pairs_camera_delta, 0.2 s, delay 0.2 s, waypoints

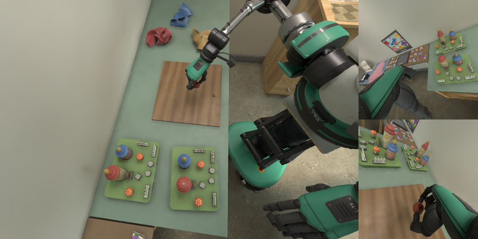R 80 -159 766, 4 38 92, -80 56 -20, 15, tips 17 25 107, 18 67 108, 6 45 63, -10 42 56, -22 42 51. L 262 190 384, 3 39 92, 92 -38 12, 96, tips 15 12 123, 21 -106 124, 4 -106 125, -13 -107 122, -28 -104 102. Base. Camera 797, -3 -38 -92

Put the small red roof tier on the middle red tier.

R: position x=-16 y=+85 z=-59 rotation rx=-0.2 ry=-0.9 rz=-1.8 grip=-15 thumb thumb_x=+0 thumb_y=+7 thumb_z=-3 index index_x=+1 index_y=-9 index_z=-4 middle middle_x=+0 middle_y=+0 middle_z=+0 ring ring_x=+0 ring_y=+0 ring_z=+0 little little_x=+1 little_y=+0 little_z=+0 | L: position x=+0 y=+0 z=-1 | base forward=+0 left=+0 turn_left=+0.0
